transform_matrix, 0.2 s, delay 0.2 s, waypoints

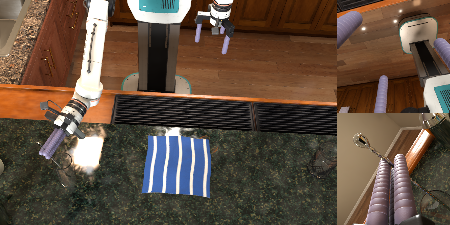R 1031 -305 247, 90 -40 -16, -42 -91 -7, 9. L 520 227 283, 0 0 -100, 0 -100 0, 116. Camera 1596 33 1218, -61 2 -79, -3 100 5
right matrix: 0.120 -0.417 0.901 1.031 -0.128 -0.906 -0.403 -0.305 0.984 -0.067 -0.163 0.247; gripper: 0.009
left matrix: 1.000 0.002 -0.001 0.520 0.002 -1.000 0.000 0.227 -0.001 0.000 -1.000 0.283; gripper: 0.116

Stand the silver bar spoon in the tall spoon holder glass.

right matrix: 0.129 -0.422 0.898 1.031 -0.140 -0.904 -0.404 -0.307 0.982 -0.073 -0.175 0.238; gripper: 0.000
left matrix: 1.000 0.001 0.000 0.519 0.001 -1.000 0.000 0.228 0.000 0.000 -1.000 0.284
